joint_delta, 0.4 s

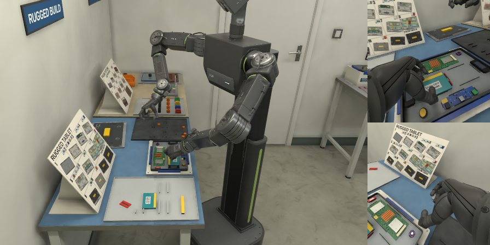R joints 91 76 -147 132 164 44 -38, 372 -249 162, 15 43 -89, 95 -30 1, 26, tips 14 13 91, 13 66 92, 6 37 63, -8 34 55, -18 33 50. L joints 60 26 -123 101 -12 -27 126, 335 -48 50, -27 -45 -85, -87 50 1, 22, tips 13 -15 91, 13 -64 92, 6 -36 61, -8 -34 54, -18 -33 49. Torso joints 872. Base. Camera 993 1017 875, -49 -74 -46, -84 54 3

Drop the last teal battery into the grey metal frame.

R501501500501501500498501t500500500i500500500m500500500r500500500l500500499 L627651452682554453471508t500505500i499496500m500500502r500500501l500500500 B500500500
